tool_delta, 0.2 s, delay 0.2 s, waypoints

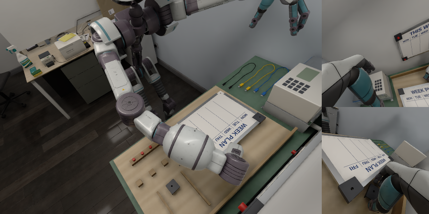R 184 848 331, 0 100 1, 53 -1 85, 58, tips 21 19 153, 30 97 155, 5 97 155. L 357 371 640, 0 100 0, -78 0 62, 119, tips 22 14 152, 30 -130 154, 6 -130 154. Base. Camera 891, -13 76 64, 98 18 0

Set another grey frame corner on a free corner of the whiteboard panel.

R500500509500500500499t500500500i500500500 L500500501500500501500 B500500500
